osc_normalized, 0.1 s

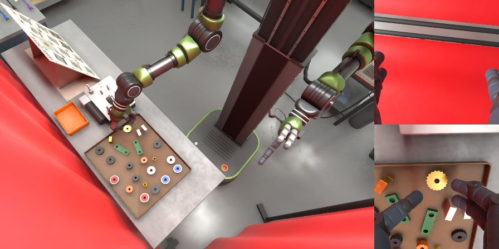R 532 -306 918, -2 0 -100, -100 1 2, 36, tips 0 -27 144, 12 27 146, -12 27 146. L 360 216 1215, 100 0 7, 7 0 -100, 126, tips 0 75 145, 12 -74 147, -12 -74 147. Base. Camera 723 144 1857, -36 -24 -90, -67 74 7

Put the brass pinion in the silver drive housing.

[0.001, -0.006, -0.012, 0.000, 0.000, 0.000, 0.35, 0.000, 0.000, 0.000, 0.000, 0.000, 0.000, 0.000, 0.000, 0.000, 0.000, 0.000, 0.000, 0.000, 0.000, 0.000, -1.00, 0.000, 0.000, 0.000, 0.000, 0.000, 0.000, 0.000, 0.000, 0.000, 0.000, 0.000, 0.000]
